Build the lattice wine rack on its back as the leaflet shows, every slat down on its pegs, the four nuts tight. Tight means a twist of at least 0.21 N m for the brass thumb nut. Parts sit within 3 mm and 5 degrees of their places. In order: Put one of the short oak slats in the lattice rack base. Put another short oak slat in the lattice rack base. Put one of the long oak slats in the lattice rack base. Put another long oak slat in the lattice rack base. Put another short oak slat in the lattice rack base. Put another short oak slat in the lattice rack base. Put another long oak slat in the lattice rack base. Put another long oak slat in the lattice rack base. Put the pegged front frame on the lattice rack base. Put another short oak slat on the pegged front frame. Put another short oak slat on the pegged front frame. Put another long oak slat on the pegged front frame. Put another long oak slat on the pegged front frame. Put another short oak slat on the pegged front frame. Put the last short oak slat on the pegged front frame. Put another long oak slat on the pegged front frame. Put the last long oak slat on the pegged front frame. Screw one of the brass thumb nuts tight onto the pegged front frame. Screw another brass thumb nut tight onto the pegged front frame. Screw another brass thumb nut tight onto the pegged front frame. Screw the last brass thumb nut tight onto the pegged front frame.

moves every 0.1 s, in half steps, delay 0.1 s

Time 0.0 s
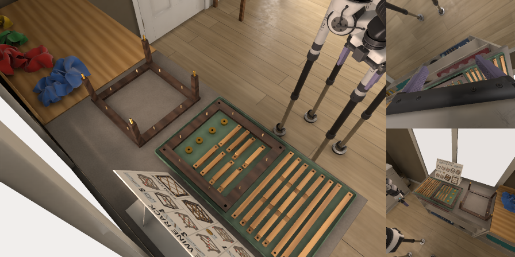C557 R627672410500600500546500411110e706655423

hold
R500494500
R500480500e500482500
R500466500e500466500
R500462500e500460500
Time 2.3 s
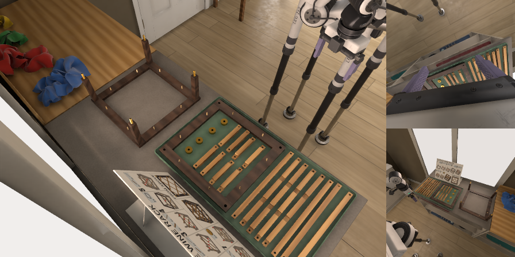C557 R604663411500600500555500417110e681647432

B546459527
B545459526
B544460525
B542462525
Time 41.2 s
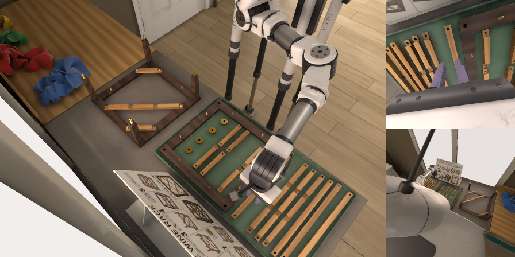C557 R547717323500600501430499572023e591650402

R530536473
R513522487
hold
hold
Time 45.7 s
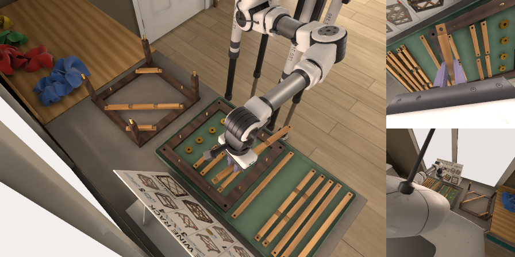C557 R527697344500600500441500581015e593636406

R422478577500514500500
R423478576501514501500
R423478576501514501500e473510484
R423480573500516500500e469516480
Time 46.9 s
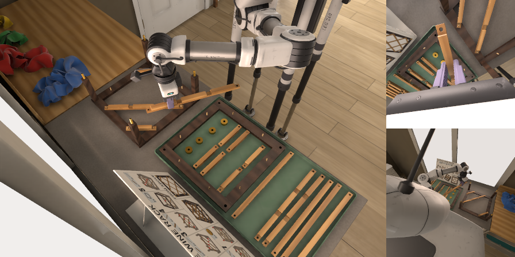C557 R476684395500600500470500595015e567633399

R420486576500514500500
R420488576500514500500
R422490574501514501500
R423490576501514501500
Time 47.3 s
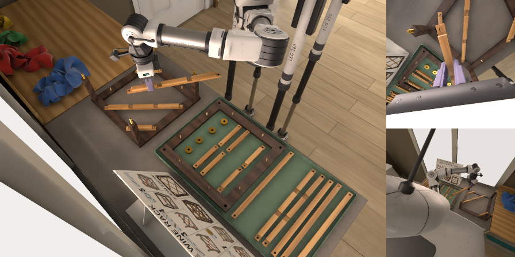C557 R459681412500600500480500598015e548630399

R422492577500514500500
R422496580500514500500
R422498577500514500500
R423500576499514501500
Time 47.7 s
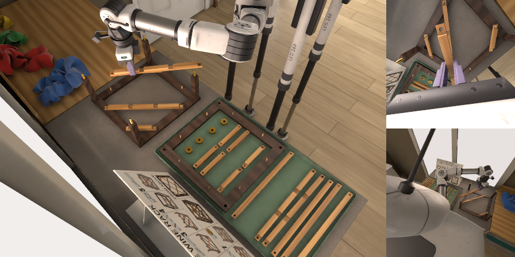C557 R442680429500600500491500600015e528629403

R426510576500512503500
R433526572501508501500
R454560548
R477592522
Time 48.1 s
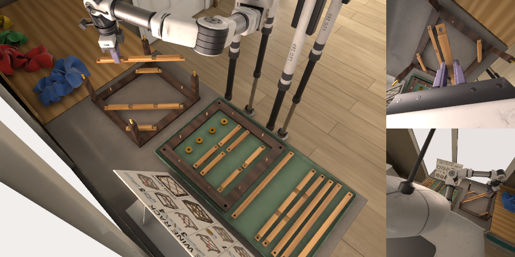C557 R426682446500600500499500600015e509630410

R493608507
R499610501
R501608501
R501602501
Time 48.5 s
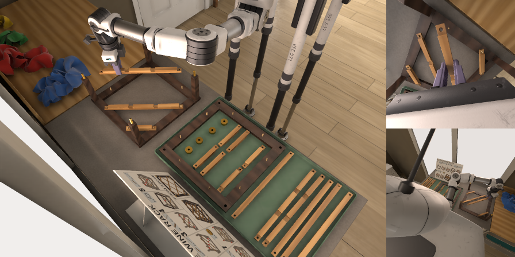C557 R423704449500600500499500600015e505640410

R503582500
R503558500
R500530500
R500510500
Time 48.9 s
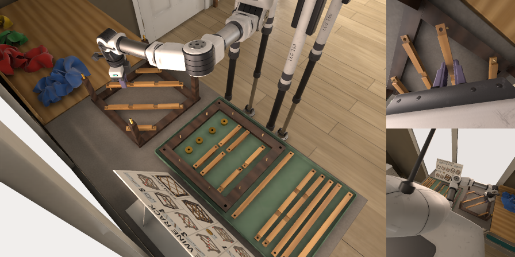C557 R423723449500600500499500600015e503648408

hold
hold
hold
R500504508
R500508517
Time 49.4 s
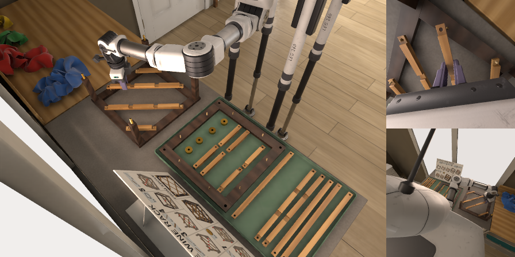C557 R423724449499600500499500600015e503649408

R500506514
hold
hold
R500500503
R499504504
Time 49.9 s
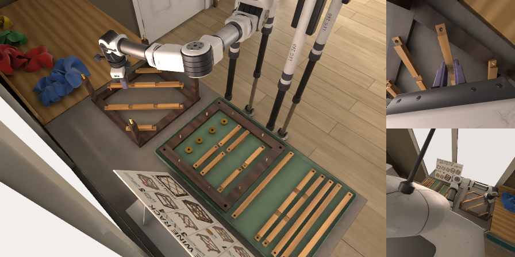C557 R423725451500600500499500600015e502650409

R499512501
R500518500
R500522500
R500522500
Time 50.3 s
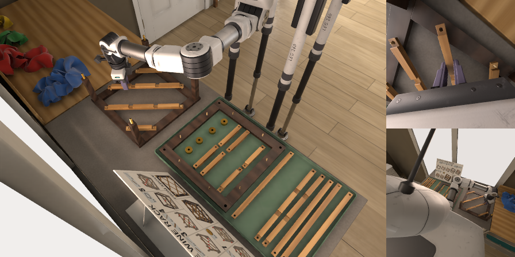C557 R423728452499600500499500600015e501651409

R500514500
hold
hold
R500500500500500500514
R500500500500500500512
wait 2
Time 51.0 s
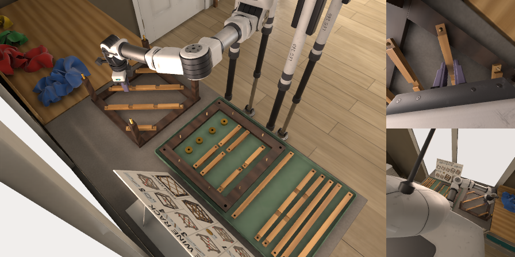C557 R423730452500600500499500600015e501652409

hold
hold
R506482497500502500500
R514450489499508501500
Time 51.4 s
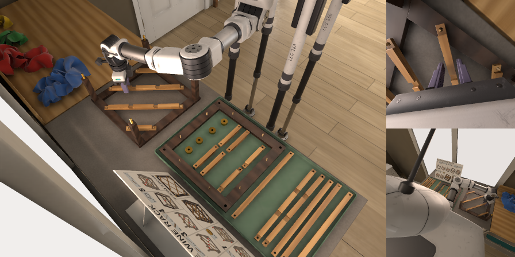C557 R423730452500600500499500600029e501652409

R536438476500522503500
R561450465501540504500
R575466454501552504500
R578472448501556504500
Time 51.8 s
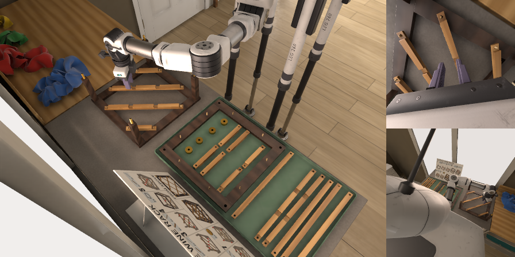C557 R431720447497600500516500599027e511646404

R578478448503556506500
R582484450504556504503e606512468
R585486450503556503500e609516474
R584486448503556503500
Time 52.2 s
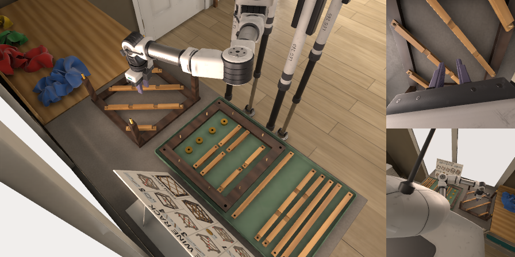C557 R448714436494600504555500583027e534646396

R584488448506556503500
R582494450506556503495
R581496448504556501500
R582498450506556500500
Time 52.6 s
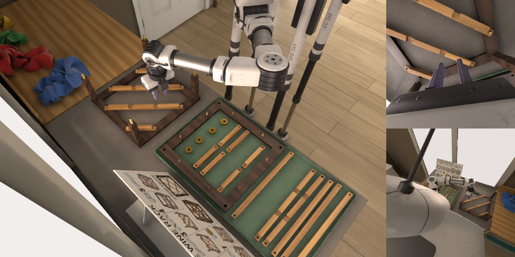C557 R467712424493599510585501553030e557650393

R584498451506556500506
R584502451506556500500
R584506448506556500500
R584506448506556500500
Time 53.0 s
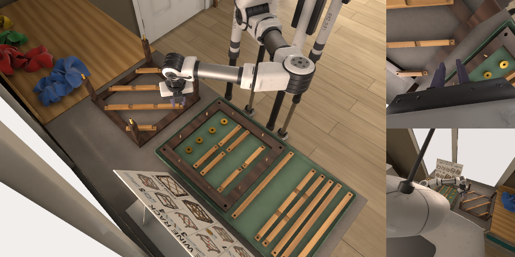C557 R485712413498599516599500513025e576654396

R585504447507556499500
R587504448506556497500
R585508450506556497500
R584512448504558496500e541486522
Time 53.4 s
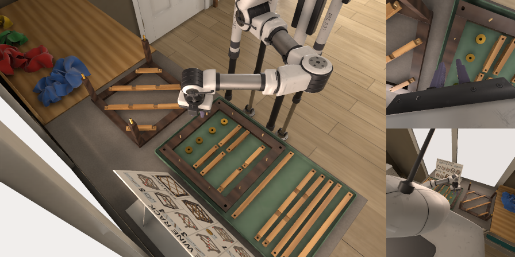C557 R503713402505598520596500472025e590658400

R582520447504556496500e535470522
R577526450504552496500
R563532458503538497500
R541536473500518497500
